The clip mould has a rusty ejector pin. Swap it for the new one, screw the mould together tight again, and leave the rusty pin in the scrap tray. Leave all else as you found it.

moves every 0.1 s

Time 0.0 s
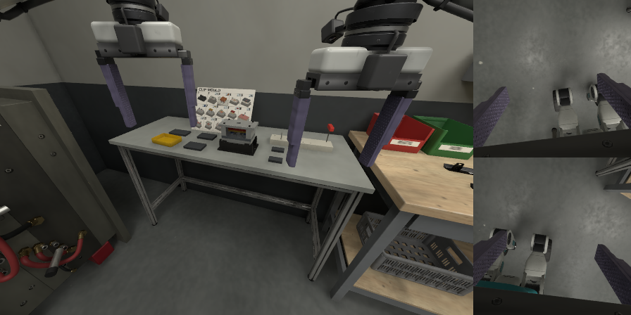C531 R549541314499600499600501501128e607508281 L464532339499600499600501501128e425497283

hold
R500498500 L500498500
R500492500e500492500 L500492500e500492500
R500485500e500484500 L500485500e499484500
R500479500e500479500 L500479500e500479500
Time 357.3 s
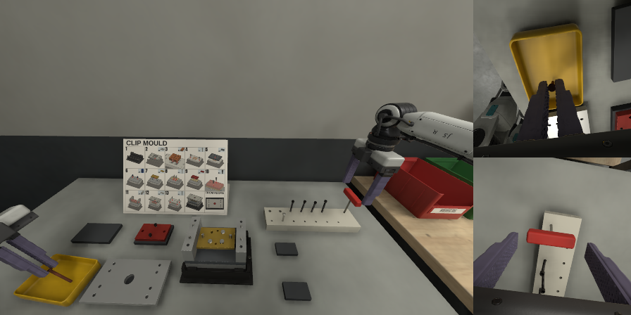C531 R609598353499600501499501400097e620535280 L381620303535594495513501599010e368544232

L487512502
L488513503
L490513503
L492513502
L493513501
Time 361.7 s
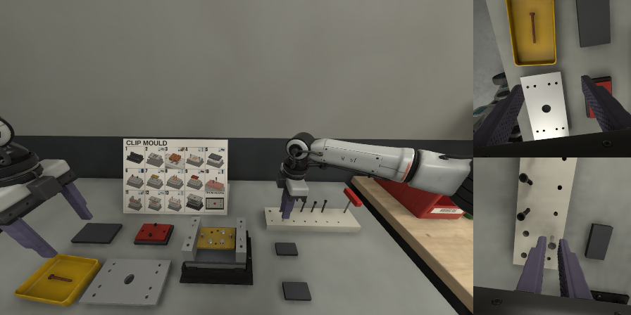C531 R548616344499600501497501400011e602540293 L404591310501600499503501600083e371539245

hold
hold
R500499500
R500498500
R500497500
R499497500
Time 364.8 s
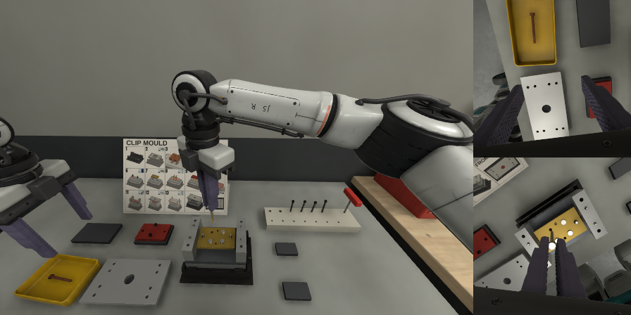C531 R490580321499600499574500433010e560523299 L404591310501600499503501600083e371539245

R496518499
R500512500500500500500
hold
hold
hold
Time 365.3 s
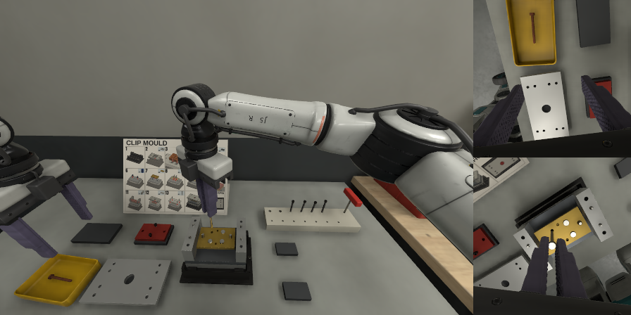C531 R489584321499600500574500433010e560525300 L404591310501600499503501600083e371539245

R500504499e500499500
R499509499e501500500
R499510499
R500509500
R500507501
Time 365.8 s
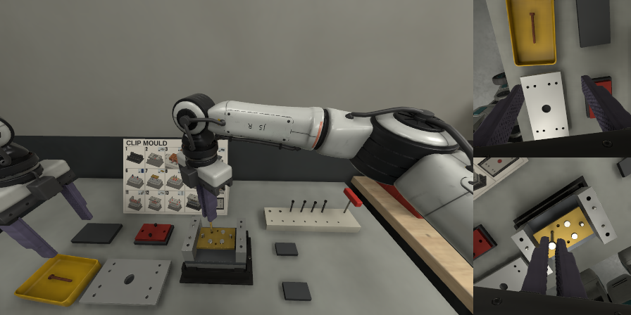C531 R489588321499600500574500433010e560526300 L404591310501600499503501600083e371539245

R500505500
R500503499
R500503499
R500503500
R500504501
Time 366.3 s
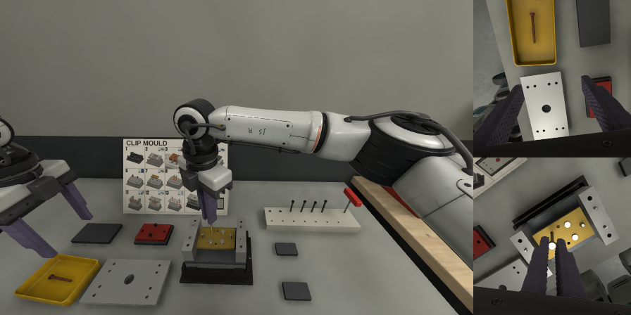C531 R489590321499600500574500433010e560527301 L404591310501600499503501600083e371539245

hold
hold
hold
R500507500
R500514500
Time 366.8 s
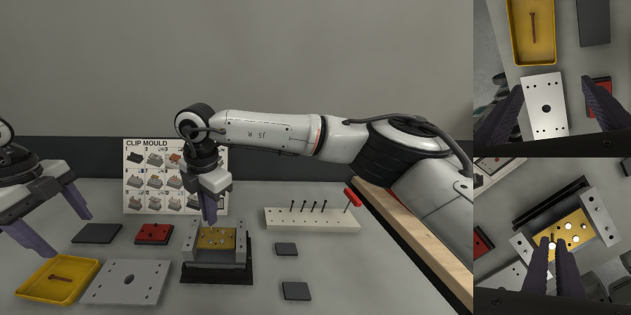C531 R489593321499600500574501433010e560528301 L404591310501600499503501600083e371539245

R500518499
R500518499
R500517500
R501517501
R501514501
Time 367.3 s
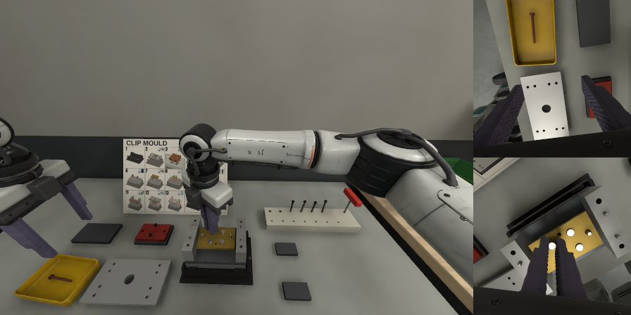C531 R489602321499600499574500433010e560533302 L404591310501600499503501600083e371539245

R500511501500500500514
R500506501501500500508
hold
hold
hold
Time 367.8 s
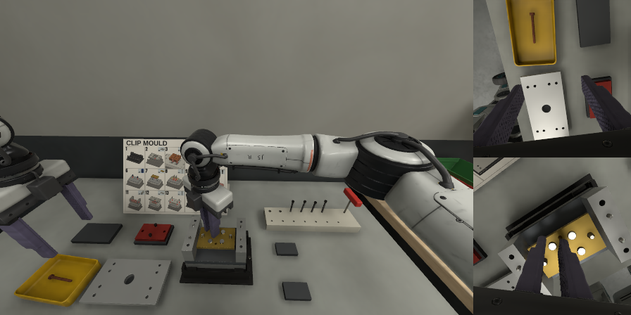C531 R489604321499600500574501433018e561535302 L404591310501600499503501600083e371539245

R500501500
hold
hold
hold
R500486500 L507507507
R502471500500500500540 L516515514
